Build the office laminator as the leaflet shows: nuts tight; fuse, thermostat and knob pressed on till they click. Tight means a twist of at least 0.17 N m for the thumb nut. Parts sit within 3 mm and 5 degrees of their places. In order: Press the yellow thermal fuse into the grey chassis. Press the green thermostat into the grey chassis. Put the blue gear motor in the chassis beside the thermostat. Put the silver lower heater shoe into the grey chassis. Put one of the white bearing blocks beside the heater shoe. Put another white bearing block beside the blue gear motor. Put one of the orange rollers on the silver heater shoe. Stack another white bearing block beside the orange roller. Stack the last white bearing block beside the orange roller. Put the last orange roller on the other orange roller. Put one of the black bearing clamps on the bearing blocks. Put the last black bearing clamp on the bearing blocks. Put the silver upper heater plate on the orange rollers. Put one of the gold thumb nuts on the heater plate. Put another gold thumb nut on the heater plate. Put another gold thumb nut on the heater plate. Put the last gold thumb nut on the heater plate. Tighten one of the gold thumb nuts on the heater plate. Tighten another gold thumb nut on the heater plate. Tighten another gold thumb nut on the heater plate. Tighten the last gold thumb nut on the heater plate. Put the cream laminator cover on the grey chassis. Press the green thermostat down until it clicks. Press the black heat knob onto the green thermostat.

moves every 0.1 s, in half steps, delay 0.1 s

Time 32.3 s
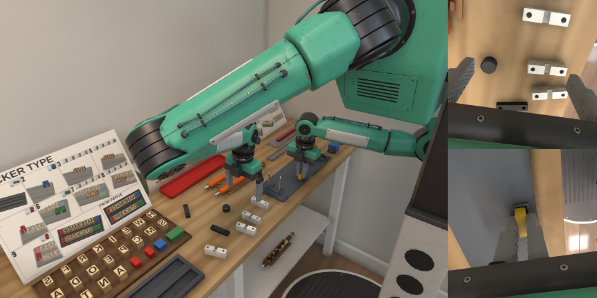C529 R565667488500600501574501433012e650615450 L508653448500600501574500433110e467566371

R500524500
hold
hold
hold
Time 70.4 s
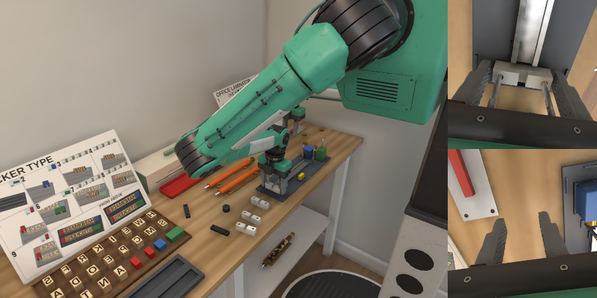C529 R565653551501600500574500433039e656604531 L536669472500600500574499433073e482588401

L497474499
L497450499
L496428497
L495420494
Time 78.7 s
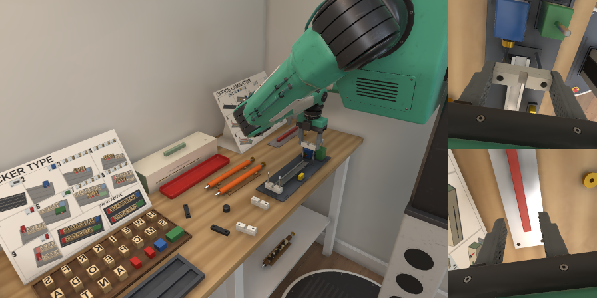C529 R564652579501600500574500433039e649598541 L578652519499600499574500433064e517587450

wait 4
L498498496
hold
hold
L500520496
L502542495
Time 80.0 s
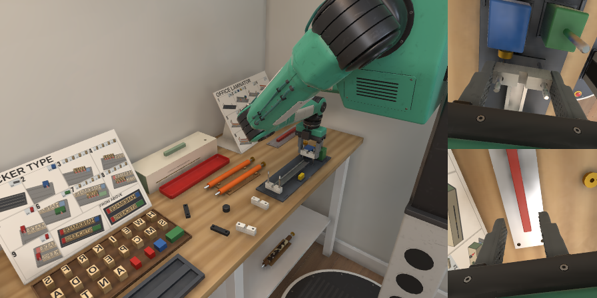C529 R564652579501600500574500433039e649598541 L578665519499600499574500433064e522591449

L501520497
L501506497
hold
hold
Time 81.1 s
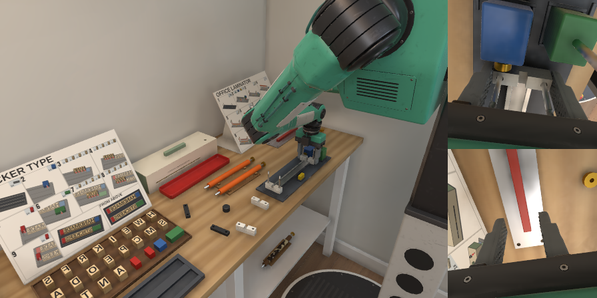C529 R564652579501600500574500433039e649598541 L579669519499600499574500433073e523592448

hold
L501490497
L498466496
L498442496
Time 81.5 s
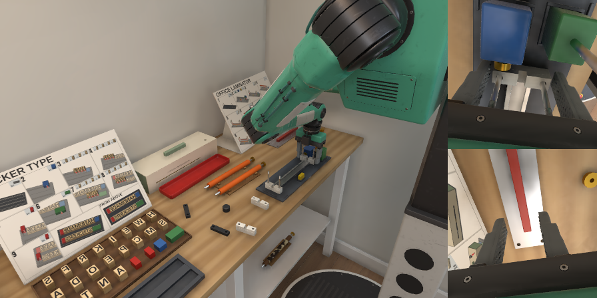C529 R564652579501600500574500433039e649598541 L578666519499600499574500433073e522592449

L496422497
R497498490500500500523 L491420491500498500513
R488496470 L478436468500496500500
R475496448 L462458443500494500500
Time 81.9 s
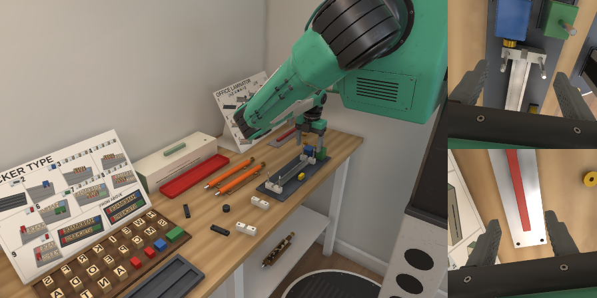C529 R563652577500600500574500433062e649599540 L576651516499600499575500434086e515588448

R462494425500502500500 L442478421500492500500e426502442
R451494411 L432488408499492498500e421502427
R446494406500502500500 L431492407499492498500e425502421
R448494405 L436492408500492500500e432500417
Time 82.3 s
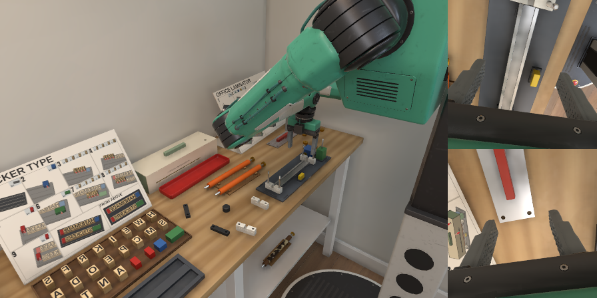C529 R553652560501600500573500432062e643604535 L563647499500600500579500438086e498589433

R450494404500502500500 L436496408498492501500e437496415
R453496405 L436498408498492501500e439492409
R450496404500502500500 L435496409500492500500e442488406
R450496404500502500500 L435496409500492500500e445482402
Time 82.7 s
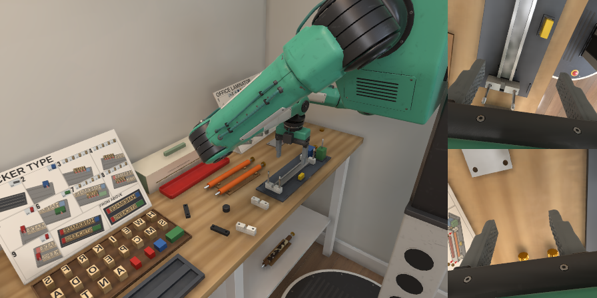C529 R543651540501600500572499431062e634609527 L550646480500600500582500443086e485588413

R451494406501502502500 L435498411500492500500
R453494407500502500500 L438504412500492500500
R452494408500502500500e445510460 L439508414498492501500
R451496417500502500500e447506463 L439512414497492499500
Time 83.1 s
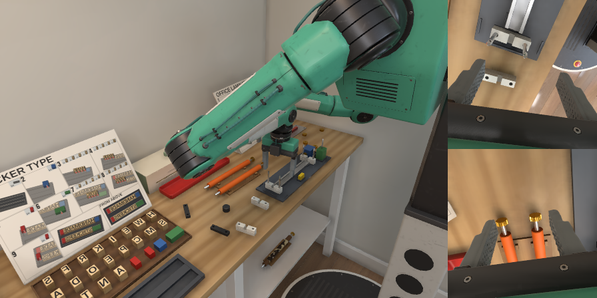C529 R532650520501600500571500430062e624612517 L536647461500600500586500448086e476583391

R461500437e457504470 L438516412499492498500
R476502458 L437520410500492500500
R491500480 L437520410500492500500
L438520412500492500500
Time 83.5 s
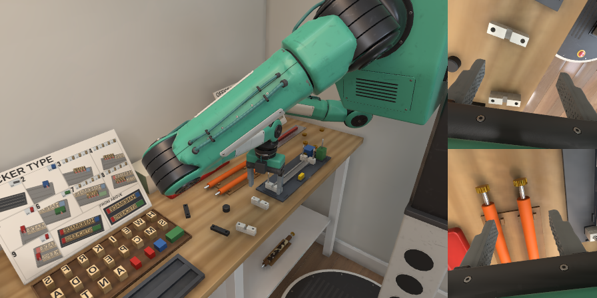C529 R526650510501600500571500430062e617613512 L522651442501600500588499453086e472574367

L435522411501492502500
L442520417498492501500
L455516433500494500500e500454440
L469510459500496500500
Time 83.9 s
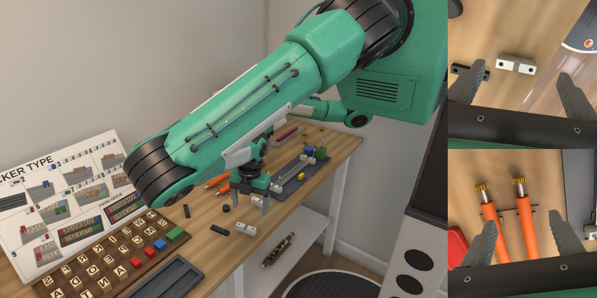C529 R526650510501600500571500430062e617613512 L510655425501600500591499458086e472563349

L487504482
hold
hold
hold
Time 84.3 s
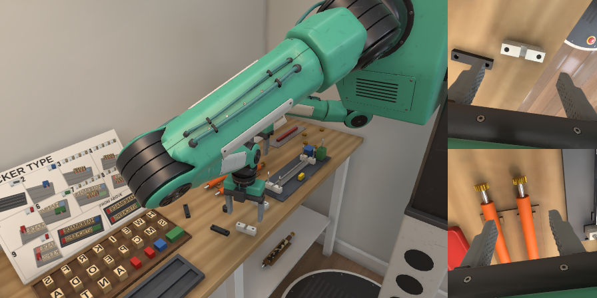C529 R526650510501600500571500430062e617613512 L508656423501600500591499459086e472562347

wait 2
L504498503
hold
L504498503
hold
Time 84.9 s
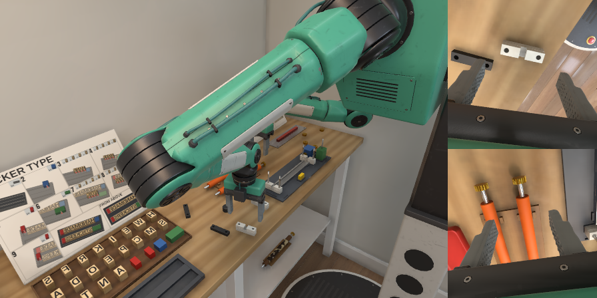C529 R526650510501600500571500430062e617613512 L508656423501600500591499459086e472562347

hold
R489504485500502500482
R470512470
R453522454501500502500
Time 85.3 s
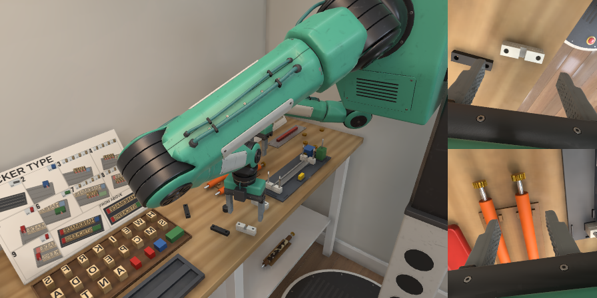C529 R523652507501600500570499429044e614613510 L508656423500600500591499459086e472562347

R446530442
R445536435e447494463
R449538440
R465544459
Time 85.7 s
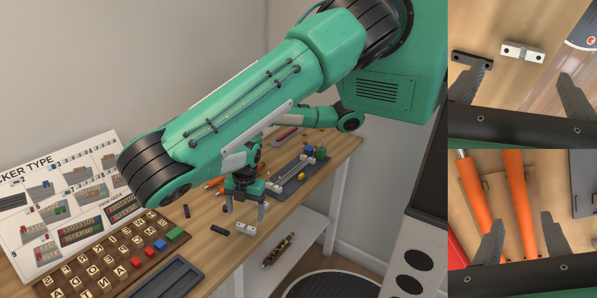C529 R511660494501600501571500429044e604612502 L508656423501600500591499459086e472562347

R480548476
R492546493
R498540501
R501524502
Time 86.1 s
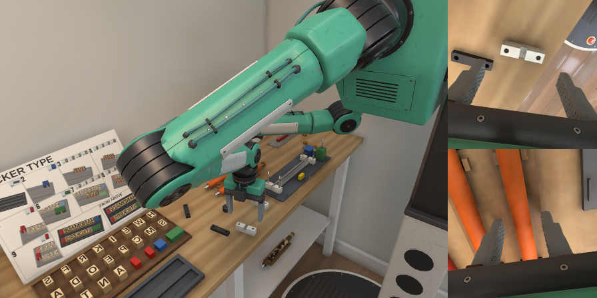C529 R508671491500600500571500429044e601612498 L508656423501600500591499459086e472562347

hold
hold
R503498501498500501467
hold
